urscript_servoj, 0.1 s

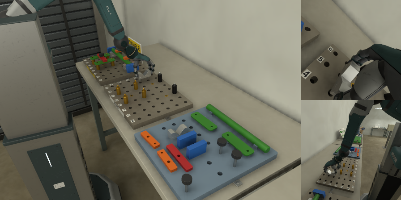R joints 80 54 109 -19 0, 165 -538 929, 0 1 -100, 16 -99 -1, 71, tips 15 6 124, 24 91 125, 6 91 125. Torso joints 814. Base. Camera -1003 -233 1529, 81 -23 -54, -31 -95 -6
servoj([1.4049, 0.9407, 1.9035, -0.3384, 0.0041])
rq_move(67)
set_thumb([0.015, 0.006, 0.124])
set_index([0.024, 0.091, 0.125])
set_middle([0.006, 0.091, 0.125])
set_torso([0.814])
set_base([0.000, 0.000, 0.0000])

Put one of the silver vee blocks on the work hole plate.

servoj([1.4028, 0.9527, 1.9007, -0.3507, 0.0058])
rq_move(106)
set_thumb([0.016, 0.026, 0.123])
set_index([0.023, 0.082, 0.125])
set_middle([0.006, 0.082, 0.124])
set_base([0.000, 0.000, -0.0007])
